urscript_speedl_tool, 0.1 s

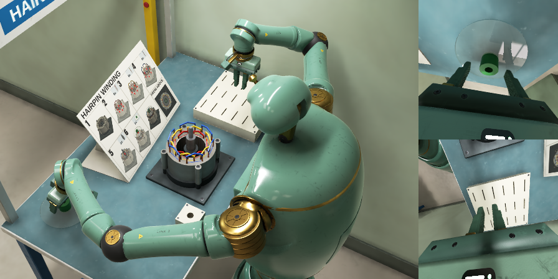R 126 1106 1251, 0 100 0, -87 0 49, 18. L -447 1292 892, -32 93 19, -49 1 -87, 76. Base. Camera 1334, 1 74 67, 100 -2 0

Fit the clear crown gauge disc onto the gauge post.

speedl(in_tool([0.000, 0.000, 0.000, 0.00, 0.00, 0.00]), a=5) # right
rq_move(212) # right
speedl(in_tool([0.021, -0.002, 0.050, 0.00, 0.00, 0.00]), a=5) # left
rq_move(80) # left
set_base([0.000, 0.000, 0.00])
